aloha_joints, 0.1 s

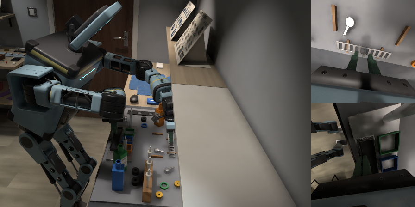R joints 116 8 -113 124 -106 73 18, 302 -1 45, 9 0 -100, 98 19 9, 2. L joints 111 2 -103 57 88 -74 67, 613 6 67, 13 2 -99, -19 98 -1, 28. Torso joints 430. Base. Camera 692 -1065 831, -15 87 -47, 97 21 8
[1.940, 0.027, -1.793, 0.989, 1.533, -1.299, 1.175, 0.25, 2.031, 0.132, -1.967, 2.157, -1.842, 1.271, 0.317, 0.02, 0.430, 0.000, 0.000, 0.000]

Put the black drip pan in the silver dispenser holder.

[1.940, 0.027, -1.793, 0.988, 1.533, -1.299, 1.175, 0.25, 2.023, 0.140, -1.957, 2.142, -1.809, 1.262, 0.285, 0.00, 0.430, 0.000, 0.000, 0.000]
